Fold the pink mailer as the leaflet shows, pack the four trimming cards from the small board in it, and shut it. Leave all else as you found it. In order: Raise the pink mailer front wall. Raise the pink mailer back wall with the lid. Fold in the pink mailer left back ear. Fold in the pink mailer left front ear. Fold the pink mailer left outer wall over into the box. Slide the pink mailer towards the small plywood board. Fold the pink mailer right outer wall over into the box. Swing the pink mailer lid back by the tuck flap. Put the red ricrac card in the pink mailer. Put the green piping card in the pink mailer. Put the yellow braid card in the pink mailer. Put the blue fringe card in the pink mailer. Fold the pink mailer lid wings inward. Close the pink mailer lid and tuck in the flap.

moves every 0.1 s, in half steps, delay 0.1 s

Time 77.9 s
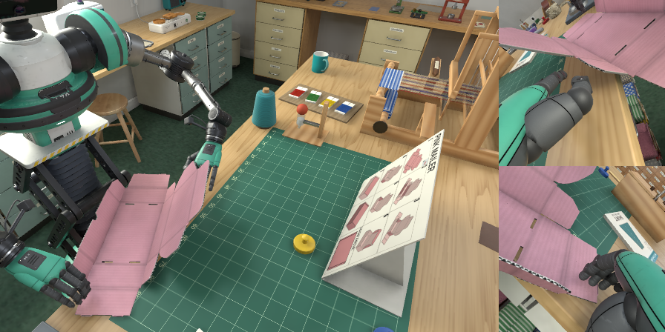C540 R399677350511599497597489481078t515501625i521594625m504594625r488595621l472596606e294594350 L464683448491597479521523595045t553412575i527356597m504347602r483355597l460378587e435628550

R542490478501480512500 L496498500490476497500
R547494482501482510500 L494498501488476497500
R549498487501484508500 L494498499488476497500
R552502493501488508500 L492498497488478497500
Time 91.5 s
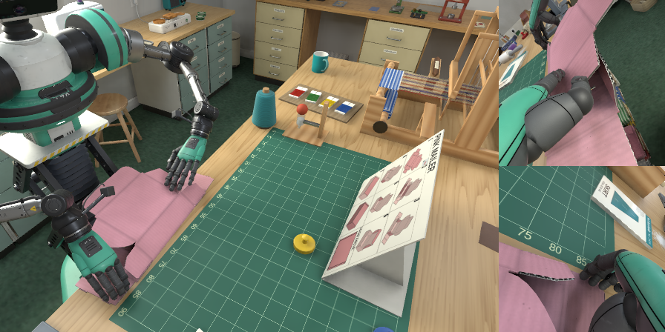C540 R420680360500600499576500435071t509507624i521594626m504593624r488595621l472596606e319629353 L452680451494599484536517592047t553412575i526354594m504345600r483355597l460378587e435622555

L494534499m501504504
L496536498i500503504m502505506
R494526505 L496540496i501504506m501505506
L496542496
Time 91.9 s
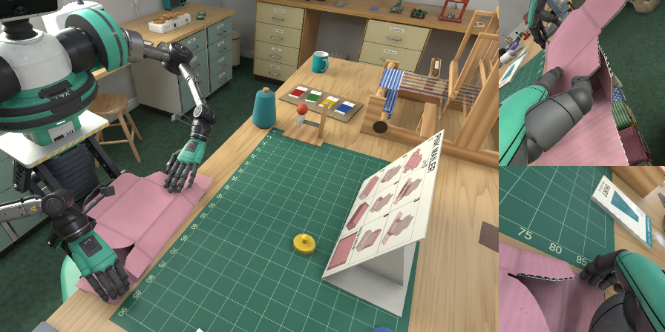C540 R420680360500600499576500435071t509507624i521594625m504594624r488595621l472596606e319629353 L451684451494598481535520591050t553412575i526352590m503342595r483354596l460378587e434623556

L494542497
L496538496r499504505
Li500506507
Li500506508
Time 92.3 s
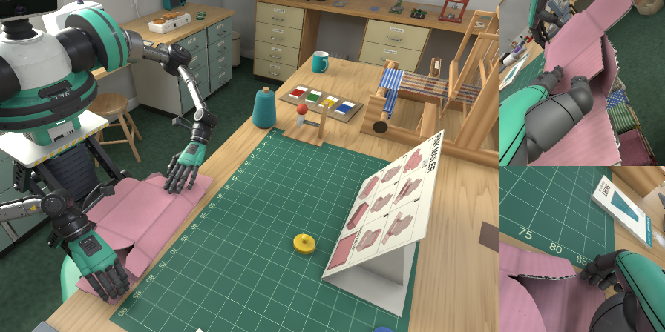C540 R420680361500600499576500435071t509508624i521594625m504594624r488595621l472596606e319629353 L451686451494597477535524591052t553412574i527351589m504339592r484351592l460378587e433624556

hold
L496528498t499500500
hold
hold
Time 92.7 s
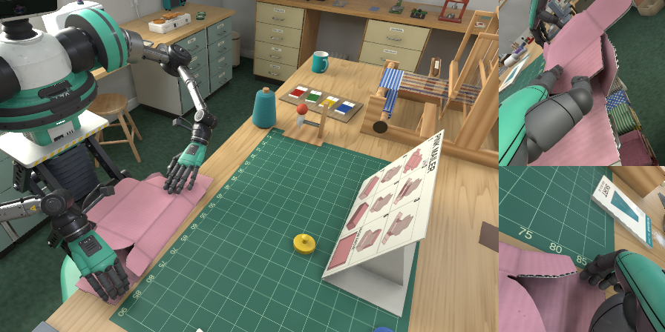C540 R420680361500600499576500435071t509508624i521594625m504594624r488595621l472596606e319629353 L451687451494597476535524590052t553412575i527350588m504339591r484350591l460377586e433625556

hold
L494518499t501500500
L494506499
L496488498t500501500
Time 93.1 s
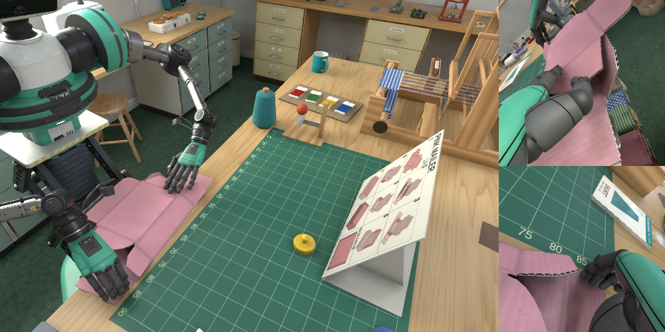C540 R420680361500600499576500435071t509508624i521594625m504594624r488595621l472596606e319629353 L451686451494597477535524591052t553412574i527351589m504339592r483351592l459378586e433624556

L500472498
L512458495514504499500i501503504m501505506
L522454494506504499500m502502503
L531456491500504500500i501502502m501501502
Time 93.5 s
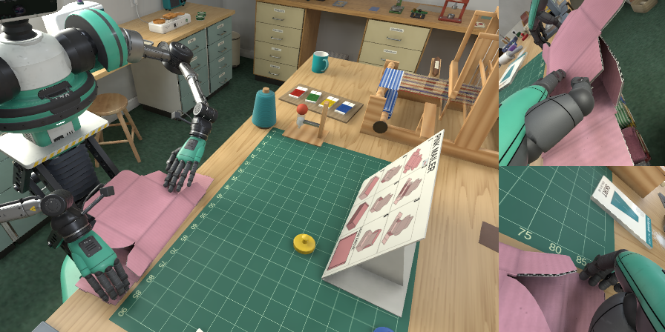C540 R420680360500600500576500435071t509507624i521593626m504593624r488595621l472596606e319629353 L452679451493598483536518591048t552413575i526355595m504346601r482355597l460378586e434622555

L535458489496504502500
L539462482494504503500t500499500i500501501
L540468478494504503500t501499501
L544474474492504503500t501499500
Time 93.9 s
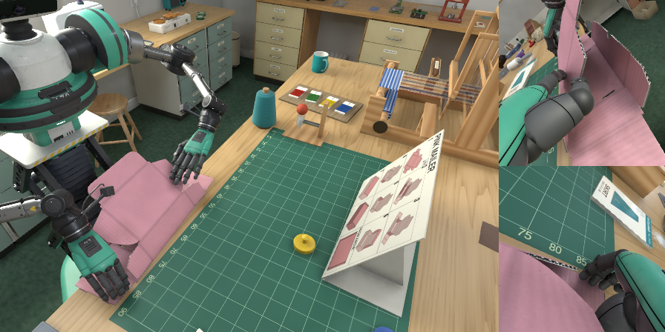C540 R420680360500600499576500435071t509507624i521593626m504593624r488595621l472596606e319629353 L458671448492598480538522590046t552412575i526356596m505346602r482355597l460378586e437623553

L546478474492502505500t500500499e519514466
L548486475494502503500
L550490475494502503500
L550496475496504502500
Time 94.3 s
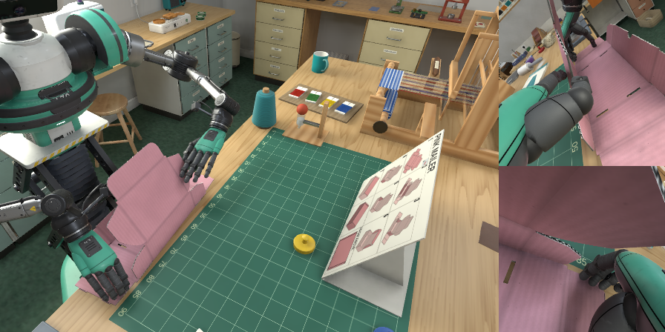C540 R420680360500600499576500435071t509507624i521593626m504593624r488595621l472596606e319629353 L467667444489596475540527588046t553412574i526356597m505346602r482355597l460378586e440626546

L552500477
L552502479498502500500t500500501
L552504481
L553508483
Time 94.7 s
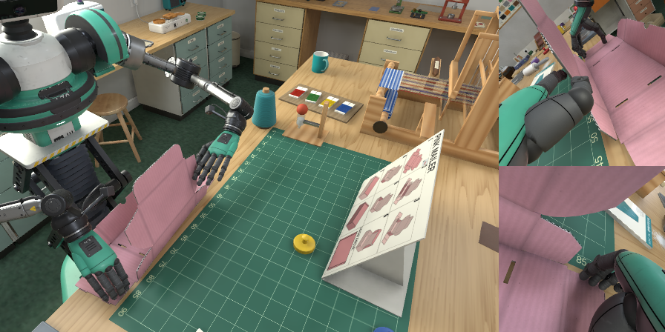C540 R420680360500600499576500435071t509507624i521593626m504593624r488595621l472596606e319629353 L477667439487595473541530586046t553412574i527356597m505346602r482355597l460378586e444629536

L551514487
L543516492
L532514495t500500499
L518510496
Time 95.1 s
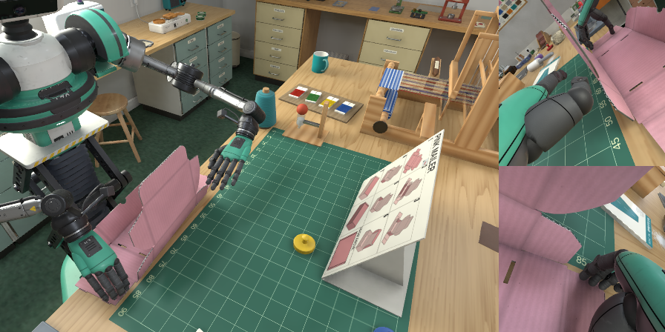C540 R420680360500600499576500435071t509507624i521593626m504593624r488595621l472596606e319629353 L486669437487595473541530586046t553412575i527356597m505346602r482355597l460378586e447630528

Lt501500500
hold
Lt499500500
Lt499500500
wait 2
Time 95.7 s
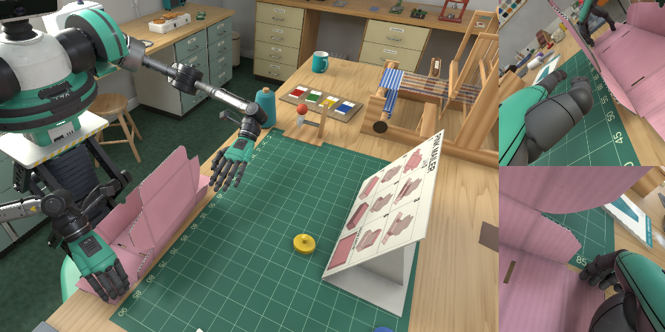C540 R420680360500600499576500435071t509507624i521593626m504593624r488595621l472596606e319629353 L488670437487596473541530586046t552412574i527356597m505346602r482355597l460378586e447630526

hold
L504502496t501500500
hold
hold
hold
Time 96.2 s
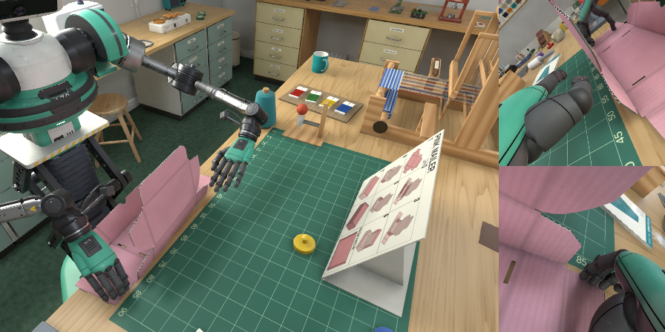C540 R420680360500600499576500435071t509507624i521593626m504593624r488595621l472596606e319629353 L488670437487596473541530586046t553412575i527356597m505346602r482355597l460378586e447630525

L502506504t499500500
L503514508500498500500
L503524514502494500500
L501530516502492500500t501500500
L500532518502490500500t501500500
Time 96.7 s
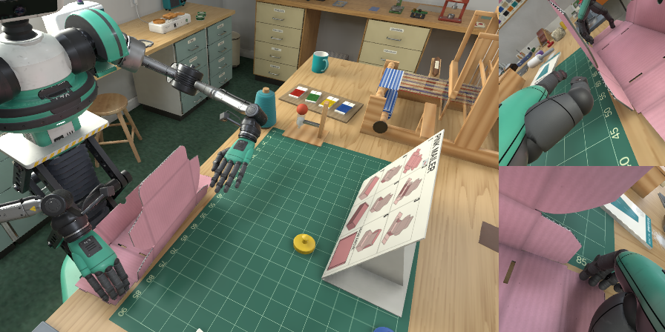C540 R420680360500600499576500435071t509507624i521593626m504593624r488595621l472596606e319629353 L488672438488596473539529587046t552412574i527356597m505346602r482355597l460378586e446630527

L498532518502490500500
L496532518502488500500e487500529
L496534518502486500500t499500500
L492532517502486500500
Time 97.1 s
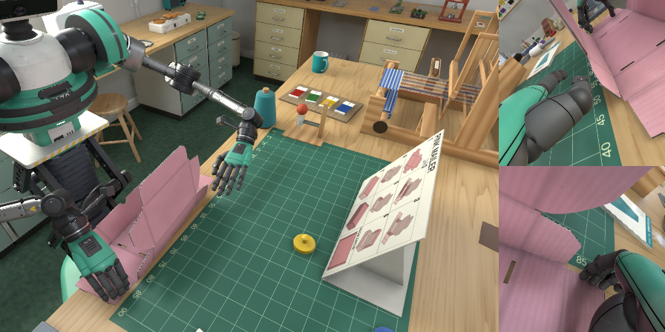C540 R420680360500600500576500435071t509507624i521593626m504593624r488595621l472596606e319629353 L488679442490596474533528590046t553412575i527356597m505346602r482355597l460378586e444632532

L488532517502486500500
L485528515502484500500t501500500
L483528516502482500500t501500500
L479528516500484500500
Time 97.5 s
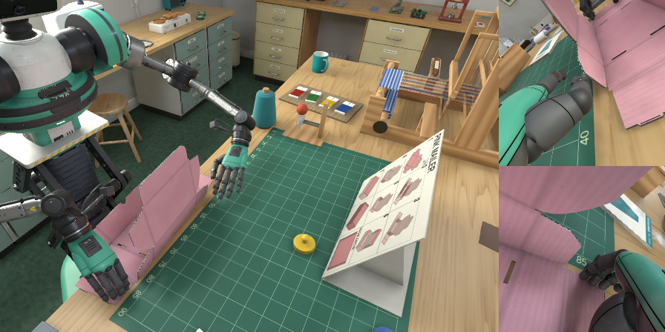C540 R420680360500600500576500435071t509507624i521593626m504593624r488595621l472596606e319629353 L486685446493596474523527594046t552412575i527356597m505346602r482355597l460378586e440632538

L477524516500486500500
L473520515500488500500t499500500
L469514513500490500500
L467510513500494500500
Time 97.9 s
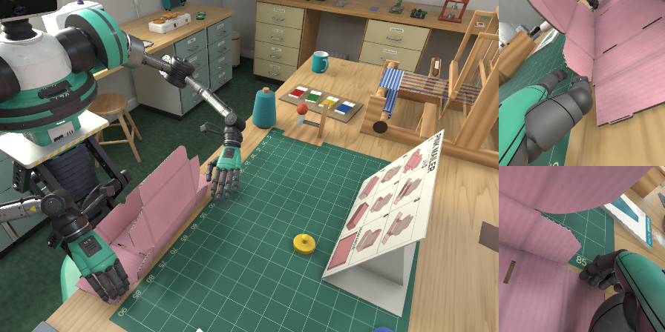C540 R420680360500600500576500435071t509507624i521593626m504593624r488595621l472596606e319629353 L481690450496596474513527595046t553412575i527356597m505346602r482355598l460378586e436631546

L465506513500496500500t501500500
L465504511500496500500
L465504511502494500500t500500499
L465502509
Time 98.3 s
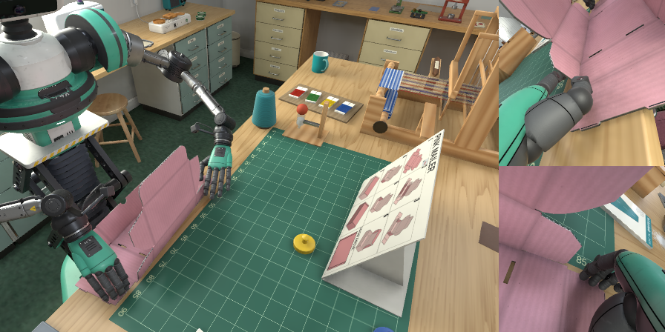C540 R420680360500600499576500435071t509507624i521593626m504593624r488595621l472596606e319629353 L474691453497596473509527596046t553412575i526356597m505346602r482355598l460378586e432629552

L463502507500496500500
L464500505
L464502505500498500500
L464502501t501500501
